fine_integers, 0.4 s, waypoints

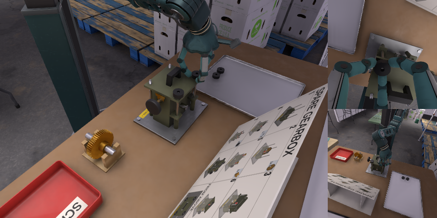R 331 -359 161, 1 0 -100, -86 -50 -1, 27, tips 0 -22 151, 19 11 151, -19 11 151. Base. Camera 120 -893 571, 14 69 -70, 98 -19 1
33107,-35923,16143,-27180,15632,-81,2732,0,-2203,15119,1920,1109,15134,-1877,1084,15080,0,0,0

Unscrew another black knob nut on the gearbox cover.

33227,-35832,16119,-27165,15702,-32,4075,0,-2951,15153,2622,1517,15140,-2579,1493,15139,6,2,2
